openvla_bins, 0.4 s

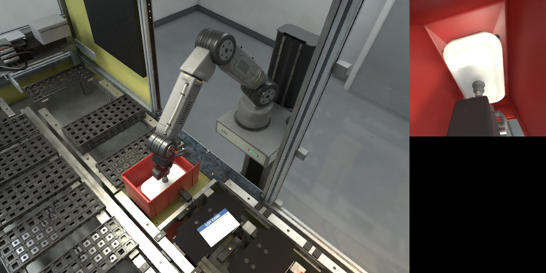R -145 160 1058, -4 67 74, -71 -54 44, 40. Base. Camera 922, 4 -67 -74

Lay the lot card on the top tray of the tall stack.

129 110 109 128 128 128 255 128 128 128
